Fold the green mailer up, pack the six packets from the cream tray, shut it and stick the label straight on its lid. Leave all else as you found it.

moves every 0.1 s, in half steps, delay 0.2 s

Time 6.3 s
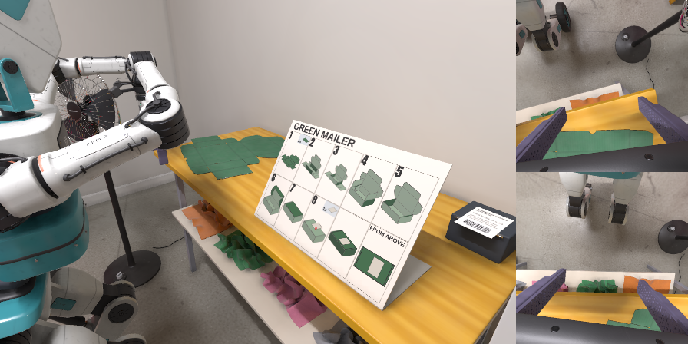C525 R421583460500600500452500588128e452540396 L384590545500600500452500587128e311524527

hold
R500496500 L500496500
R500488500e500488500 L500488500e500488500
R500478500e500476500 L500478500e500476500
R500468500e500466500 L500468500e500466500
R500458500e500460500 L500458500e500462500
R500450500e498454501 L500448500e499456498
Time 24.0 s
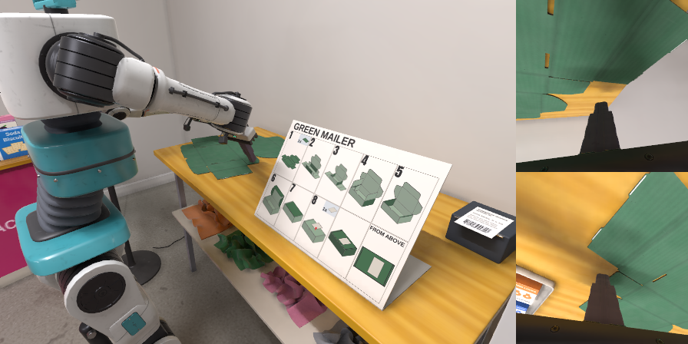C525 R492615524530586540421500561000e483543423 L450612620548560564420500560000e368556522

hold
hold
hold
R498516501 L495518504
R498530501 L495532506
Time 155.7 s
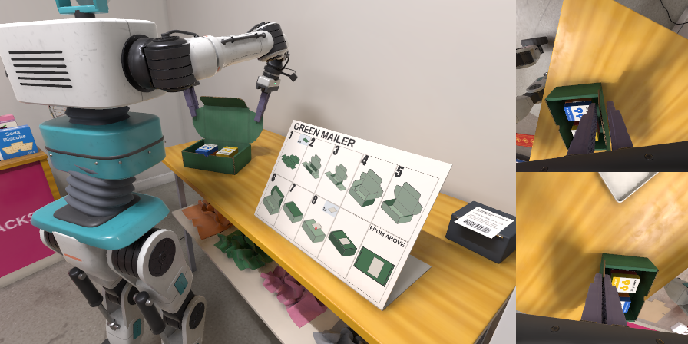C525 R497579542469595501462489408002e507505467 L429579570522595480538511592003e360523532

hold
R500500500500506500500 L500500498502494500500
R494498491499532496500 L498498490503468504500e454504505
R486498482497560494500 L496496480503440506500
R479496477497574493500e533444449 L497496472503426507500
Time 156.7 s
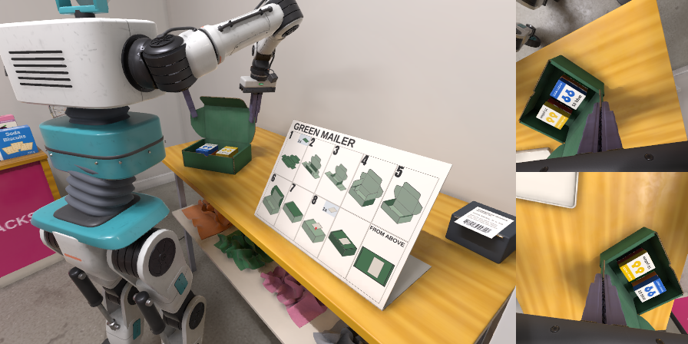C525 R490578536488597520404494474002e514486454 L429578561521598506450505587002e345525533

R462500505492598491500e416448551 L531500480504402509500
R464502503498588490500e415456547 L526502479509412504500
R471508485518550488500e447454510 L508508470523450493500
R477514466532514486500e478454480 L490514461536486487500
R480516457532500486500e496474480 L484518460536500487500
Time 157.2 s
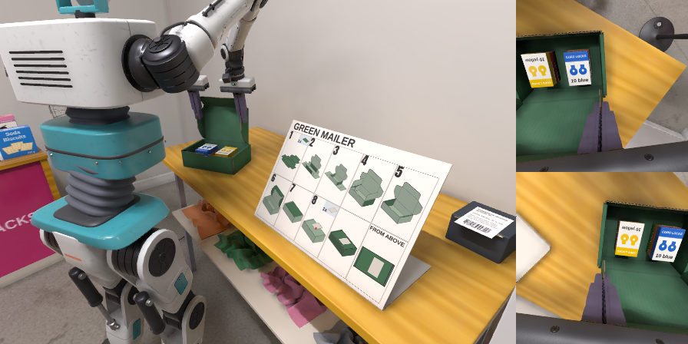C525 R482579535514596524413501549002e495470461 L435579555506596526404499527002e356525532

R485518462528500488500e510498490 L488520468532500488500
R488520470528500488500e522520500 L488522472532500488500
R488526470530500488500e537550511 L488526472536500487500
R486530470534500487500e544584526 L487530474540500486500
R487536474540500486500e538614539 L487534476544500485500
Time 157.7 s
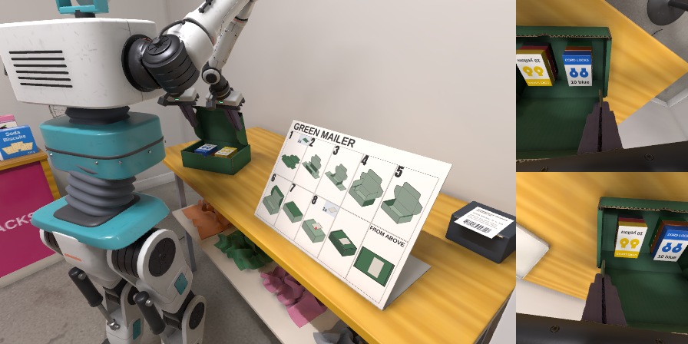C525 R478584525527580554412497548002e499472460 L431584545519580556404504527002e347532532

R487542476544500483500e524644548 L488538480548500485500
R488546478546500483500e512666542 L490544480550498482500
R490548481546500485500 L493548483550498482500
R493538483537498489514e488634511 L495538487540500486500
R494520489517498495506e503572493 L499520494519500494500
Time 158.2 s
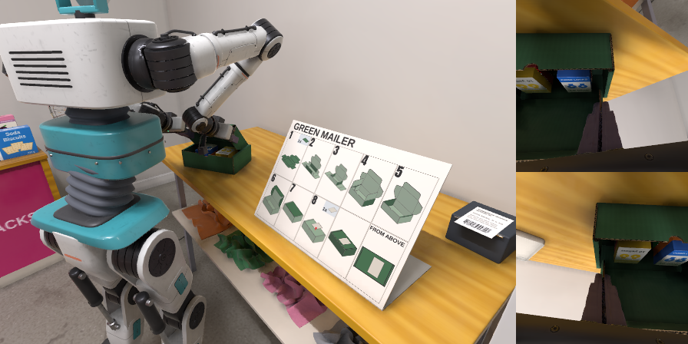C525 R475594519539543582412491546002e502512472 L428595538531543584405509530002e349547526

Re509516492
hold
hold
hold
R500500502498500500515
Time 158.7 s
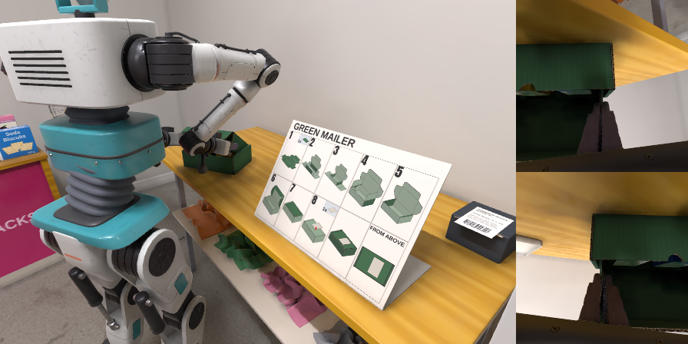C525 R474596517539535585411489545006e502522471 L428597537533535588406510532002e351550524

R498500498e507504495
R494496489498496500500e516506487
R489490474494494501500e526504479
R497484464486494503491e544490463
R517484460475496507500e567470436
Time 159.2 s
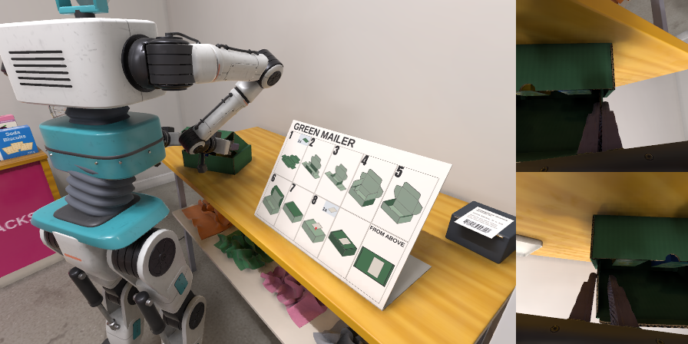C525 R473595514537538585410490543021e506522468 L428597537533535588406510532002e351550524

R536480467465494511488e589442399
R546472475455490511500e593422368 Le504500499
R540462486451484507500e570418364
R524454499450478504500e539432395
R514450508451474499500e518448433 Le497506496
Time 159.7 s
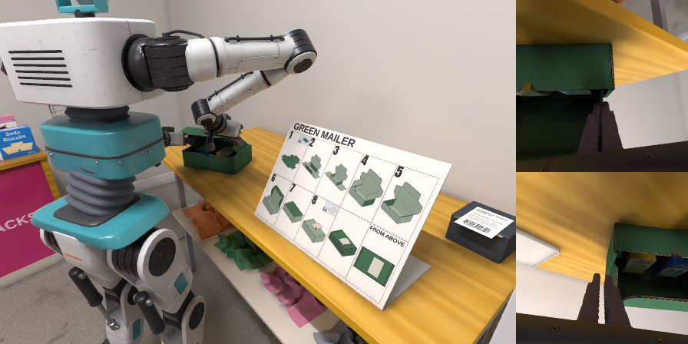C525 R482588506527568568407498538008e527506440 L428597537533535588406509532002e351550524

R508448511451470497500e506464466
R504448511449466498500e497476496
R498452511449460498518e488484525
R478464514453446499500e479484549
R461476520457436500539
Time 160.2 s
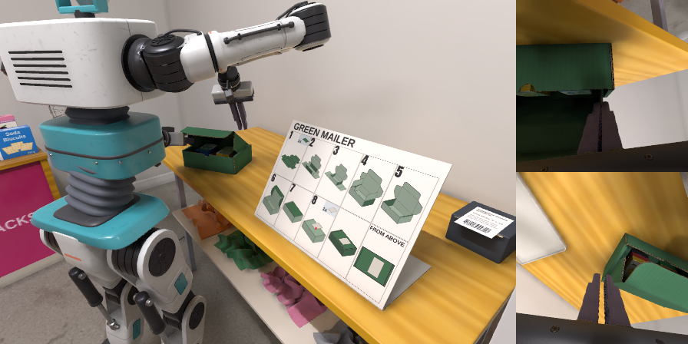C525 R484573509512593536401511506008e528497433 L428597537533535588406509532002e350551524

R453484521461432499500
R449490522465430501540
R447500522468430504531
R443512523471430508530
R439524524474428513500e443526576
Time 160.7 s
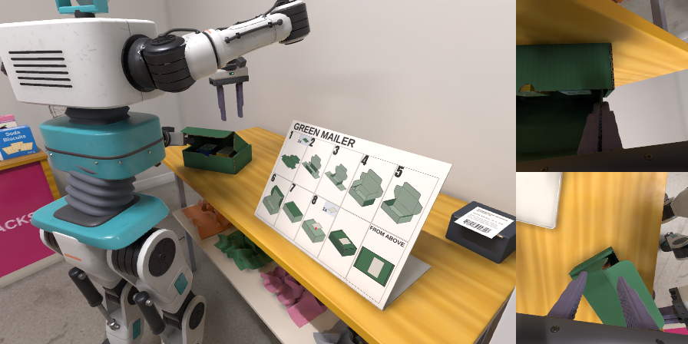C525 R471569515499600503418500442067e517495454 L428597537533535588406509532002e351551524

R441532524477434517508e440530571
R453530519484448513500
R468522512492464510500
R485512505497484505500
hold
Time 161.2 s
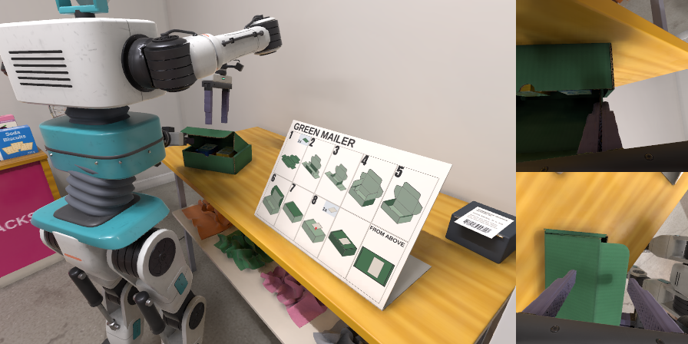C525 R457576520491598480461478410092e503502471 L428597537533535588406509532002e351551524

R500500502500500500500
hold
hold
R502510500502500500500
R502520498
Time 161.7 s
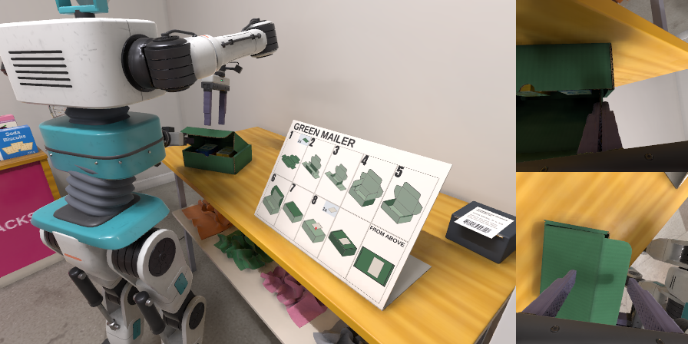C525 R456576521491597479463477410092e502503471 L428597537533535588406509532002e351551524

R500530498502502498500
R500536498504502497500 L498502502500498500514
R498532498 L498502502500498500506
R497522496502502500500 L498500502498498502520
R498512498 L500500498
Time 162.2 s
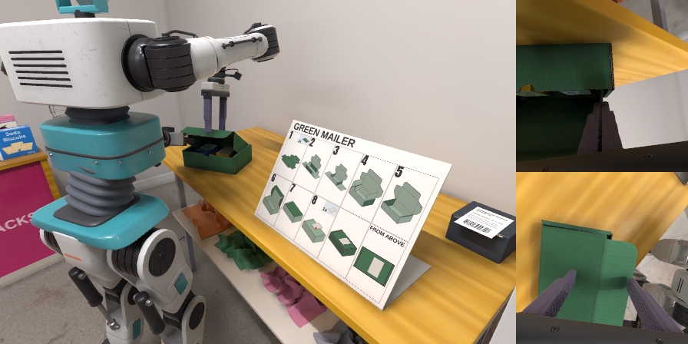C525 R456584520492598482462480410092e503506471 L428597537533535588406509531002e351551524

L497498493498500500500
L494490479496504503500
L484484469493506505504
L469482477483506509500
L456484496472504514485e445458523
